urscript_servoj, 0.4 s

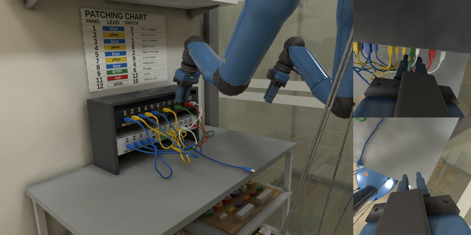R joints 33 -7 136 17 -111 -61, 387 -342 219, 39 8 -92, 57 -81 17, 24. L joints -31 37 77 -10 -94 25, 635 -79 234, 37 -3 -93, -7 -100 0, 24. Torso joints 755. Base. Camera -140 761 437, 67 -70 -24, -73 -69 -4
servoj([0.5766, -0.1257, 2.3740, 0.3000, -1.9329, -1.0713]) # right
rq_move(191) # right
servoj([-0.5491, 0.6380, 1.3413, -0.1733, -1.6349, 0.4367]) # left
rq_move(191) # left
set_torso([0.755])
set_base([0.000, 0.000, 0.0000])

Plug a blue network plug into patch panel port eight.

servoj([0.5763, -0.1242, 2.3721, 0.2996, -1.9328, -1.0711]) # right
servoj([-0.5212, 0.4802, 1.6871, 0.0072, -1.7074, -0.0398]) # left
